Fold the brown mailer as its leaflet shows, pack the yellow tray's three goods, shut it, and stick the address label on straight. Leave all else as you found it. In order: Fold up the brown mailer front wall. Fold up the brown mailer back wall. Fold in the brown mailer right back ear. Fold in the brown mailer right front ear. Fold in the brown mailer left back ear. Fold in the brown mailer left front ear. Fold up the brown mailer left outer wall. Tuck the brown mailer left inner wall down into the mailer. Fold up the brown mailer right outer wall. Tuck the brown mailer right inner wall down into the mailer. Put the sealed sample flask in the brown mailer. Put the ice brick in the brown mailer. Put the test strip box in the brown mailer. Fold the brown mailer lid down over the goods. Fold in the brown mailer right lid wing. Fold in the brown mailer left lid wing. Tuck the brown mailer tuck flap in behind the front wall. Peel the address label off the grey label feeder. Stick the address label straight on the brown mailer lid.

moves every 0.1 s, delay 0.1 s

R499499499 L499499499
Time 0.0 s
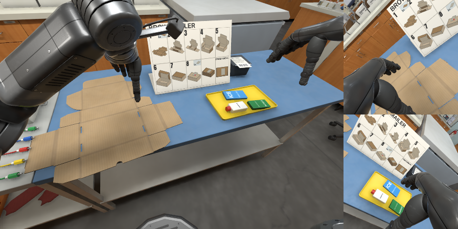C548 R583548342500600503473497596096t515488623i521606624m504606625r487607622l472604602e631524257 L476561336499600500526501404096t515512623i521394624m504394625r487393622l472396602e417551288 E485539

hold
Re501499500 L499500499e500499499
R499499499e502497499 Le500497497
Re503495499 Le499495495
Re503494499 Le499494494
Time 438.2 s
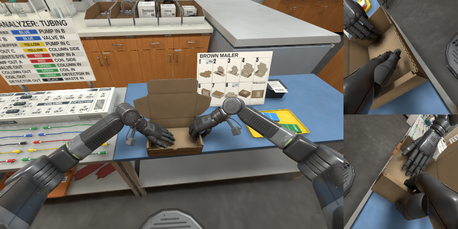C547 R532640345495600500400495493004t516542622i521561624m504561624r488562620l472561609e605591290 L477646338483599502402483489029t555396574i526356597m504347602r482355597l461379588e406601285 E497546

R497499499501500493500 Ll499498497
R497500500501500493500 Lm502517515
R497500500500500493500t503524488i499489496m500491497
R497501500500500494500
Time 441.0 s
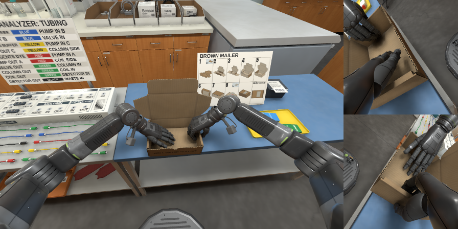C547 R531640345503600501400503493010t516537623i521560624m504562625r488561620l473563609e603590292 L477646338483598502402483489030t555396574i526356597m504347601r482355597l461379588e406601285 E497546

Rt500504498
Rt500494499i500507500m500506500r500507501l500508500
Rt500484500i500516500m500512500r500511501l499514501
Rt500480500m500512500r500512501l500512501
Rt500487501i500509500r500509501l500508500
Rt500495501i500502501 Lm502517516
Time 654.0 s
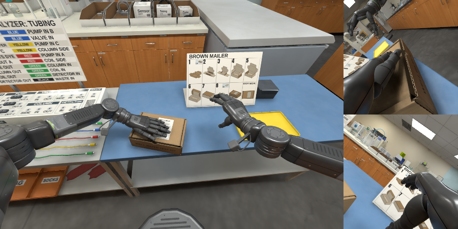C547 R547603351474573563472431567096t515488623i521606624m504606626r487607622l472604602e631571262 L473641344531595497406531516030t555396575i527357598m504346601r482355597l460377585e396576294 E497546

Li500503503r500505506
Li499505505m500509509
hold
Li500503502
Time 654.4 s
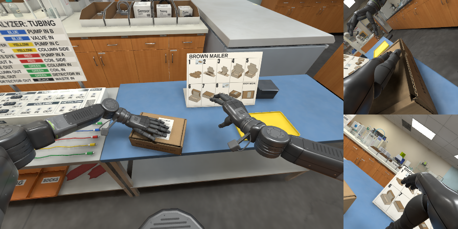C547 R547603351474573563472431567096t515488623i521606624m504606626r487607622l472604602e631571262 L473641344531595497406531516030t555396575i527357598m504346601r482355598l460377585e396576294 E497546

Li500502502m500510510r500505505
hold
Li500503503
Li500502502
hold
Li500503503
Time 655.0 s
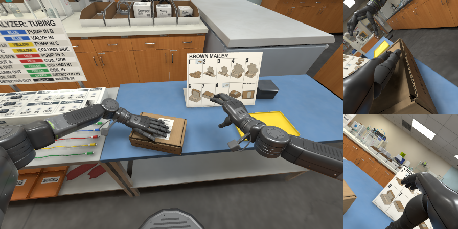C547 R547603352474573563472431567096t515488623i521606624m504606626r487607622l472604602e631571262 L473641344531595497406531516029t555396575i527357597m504346601r482355598l460377585e396576294 E497546

hold
hold
Li500502502
Lm500511511
Lr500504504
Li500502503
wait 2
L497509500r501504505
L498511500
hold
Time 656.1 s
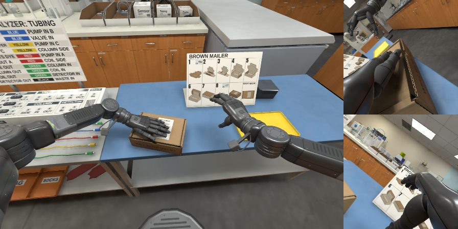C547 R547603352474573563472431567096t515488623i521606624m504606626r487607622l472604602e631571262 L473641344531595497406531516030t555396575i527357597m504346601r483355597l460377585e396577294 E497546

L498509499m500512512
L498505499r500504505
L497499499
L497495499m500512512r500505505e499487504
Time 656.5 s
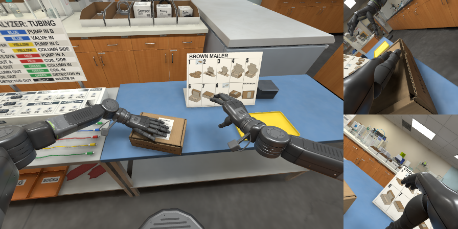C547 R547603351474573563472431567096t515488623i521606624m504606626r487607622l472604602e631571262 L473641344531595497406531516030t555396575i527357597m505346601r483355598l460377585e396576293 E497546

L497492499r500507507
L494492500i500499499r500502501
L491493501i500498497m500508507
L488495502m500505504r500496496
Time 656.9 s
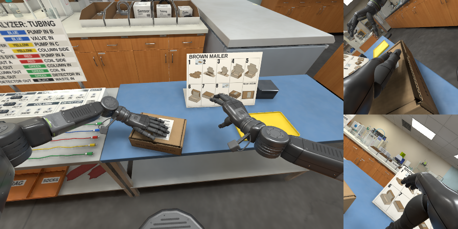C547 R547604351474573563472431567096t515488623i521606624m504606626r487607622l472604602e631571262 L472638344528596496405528516026t555396575i527358599m504353609r483360603l460377585e394573293 E497546

L487497502m500503502r500496496
L487502502r500497497
L489505501m500501501
L493507500500500501500r500499499
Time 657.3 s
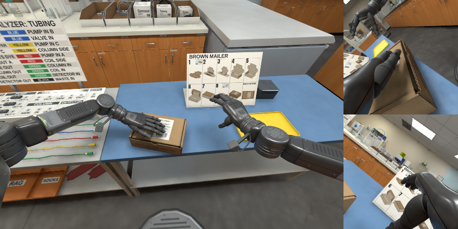C547 R547604351474573563472431567096t515488623i521606624m504606626r487607622l472604602e631571262 L467637345527596496405527516026t555396575i527357597m504354609r482356598l460377585e394573293 E497546

L496507500m500501501
L498508500m500500501
L499509500m500501501
L500509499m500501502
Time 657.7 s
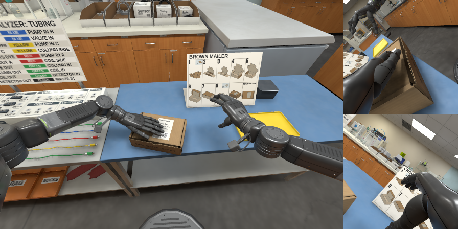C547 R547604352474573563472431567096t515488623i521606624m504606626r487607622l472604602e631571262 L466639345527596496405528516029t555396575i527357597m505348604r482355597l460377585e394574293 E497546

L501510499m499502502
L501510499i500501501r500501500
L502510499i500501502m499507507r500501501
L501510499i500501502m499508509r500502503
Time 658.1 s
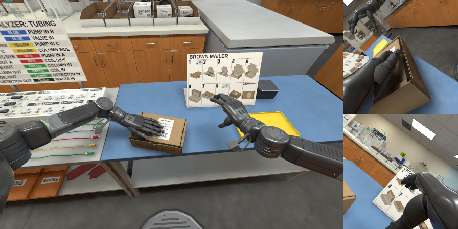C547 R547604352474573563472431567096t515488623i521606624m504606626r487607622l472604602e631571262 L466641345530595497406530516031t555396575i527356595m505344599r482353595l460377585e395576292 E497546

L501509499m499509509r500502502
Li500502503r500503503
L501507498m498509509r500502502
L501503498i500502502m498506505r500503504
